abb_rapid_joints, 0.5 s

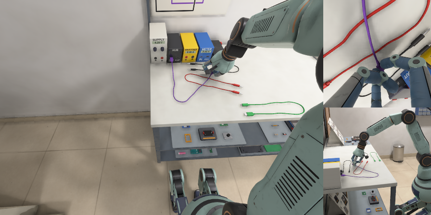R joints 11 9 99 10 41 -20, 538 -75 13, 33 2 -94, 94 6 33, 18, tips 0 28 101, 14 7 131, -7 1 123. Torso joints 79. Base. Camera 74 205 451, 55 -4 -84, -7 -100 0
MoveAbsJ [10.6,8.7,99.3,10.4,40.8,-20.5], vmax, fine, tool0;
g_MoveTo 17.7;
Set_thumb [0.0,28.3,101.0];
Set_index [13.6,7.4,130.8];
Set_middle [-6.7,1.3,122.6];
Set_torso [79.2];
Set_base [0.0,0.0,0.0];

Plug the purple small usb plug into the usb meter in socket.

MoveAbsJ [10.7,9.6,100.0,10.4,39.7,-20.4], vmax, fine, tool0;
g_MoveTo 3.0;
Set_thumb [0.0,28.2,101.3];
Set_index [5.6,3.4,124.0];
Set_middle [-4.7,3.6,124.0];
Set_base [0.1,0.0,0.0];
